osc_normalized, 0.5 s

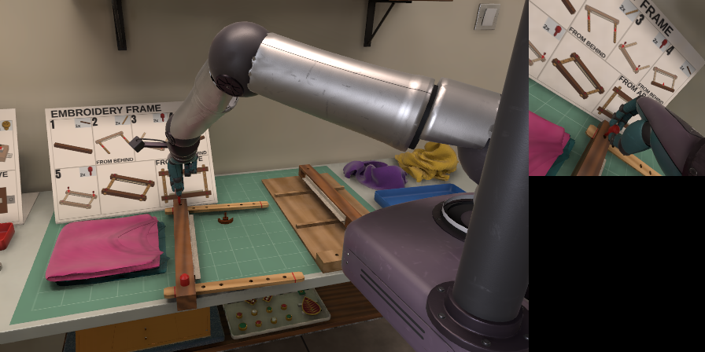R 719 288 79, 6 -1 -100, 99 -11 6, 9, tips 15 35 124, 24 60 125, 6 60 125, -10 43 56, -22 42 51. Base. Camera -244 441 538, 85 -35 -40, -37 -93 2

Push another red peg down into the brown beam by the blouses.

[-0.011, -0.009, -0.010, 0.000, 0.000, 0.000, 1.00, 0.000, 0.000, 0.000, 0.000, 0.000, 0.000, 0.000, 0.000, 0.000, 0.000, 0.000, 0.000, 0.000, 0.000, 0.000, 0.000, 0.000, 0.000]
